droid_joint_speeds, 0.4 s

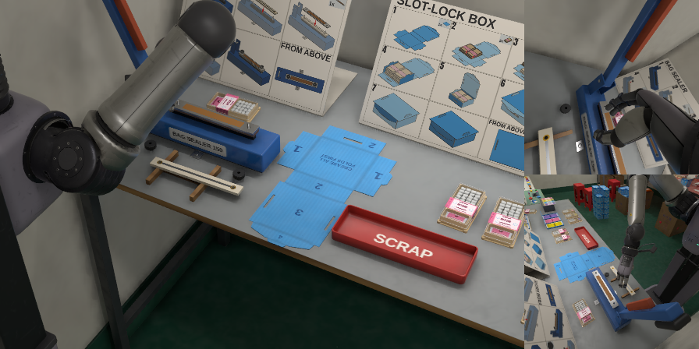R joints 137 28 31 119 -104 -17 60, 472 -25 153, -1 3 -100, 80 60 1, 37, tips 12 15 105, 20 64 105, 6 64 105, -8 34 55. Torso joints 771. Camera -685 -938 1239, 64 39 -67, 49 -87 -3

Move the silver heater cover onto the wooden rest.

[-0.15, 0.05, 0.09, -0.10, -0.31, -0.34, 0.55, 0.45, 0.000, -0.005, 0.000, 0.000, 0.004, 0.000, 0.000, 0.005, 0.000, 0.000, 0.000, 0.000, 0.000]
